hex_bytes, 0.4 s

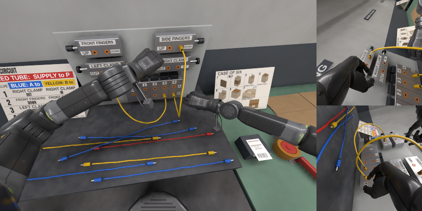R 158 507 473, -16 68 71, -94 -32 10, 10, tips 15 29 124, 16 64 125, 6 44 74, -10 40 66, -22 39 60. L -12 288 456, 7 64 76, -73 55 -40, 1, tips 16 -35 123, 16 -58 124, 7 -43 73, -10 -41 65, -21 -39 59. Base. Head 0 48. Camera 620, 0 75 67, 100 0 0

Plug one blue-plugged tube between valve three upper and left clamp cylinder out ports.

8CD6DE70E9237BD8C5E1C800800800800800800800800800800800800800800800816BA17C55F8736723E2B7FA8298127F77CD80A800800800800800800800800800800800800800800
